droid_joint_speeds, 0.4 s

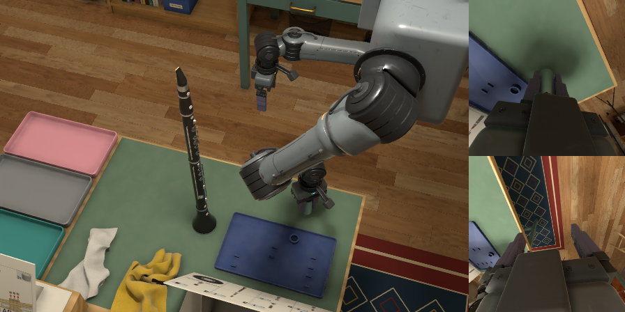R joints -7 0 1 97 -26 -90 25, 386 -219 210, 0 0 -100, 0 -100 0, 94. L joints 40 9 -123 76 -38 -38 103, 177 44 53, 0 0 -100, -77 -64 0, 29. Torso joints 744. Base. Camera 53 967 1592, 21 -55 -81, -95 -31 -4

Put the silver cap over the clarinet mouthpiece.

[0.00, 0.00, 0.00, 0.00, 0.00, 0.00, 0.00, 0.00, 0.05, 0.07, 0.07, 0.19, -0.13, -0.09, 0.08, 1.00, 0.000, 0.000, 0.000, 0.000]
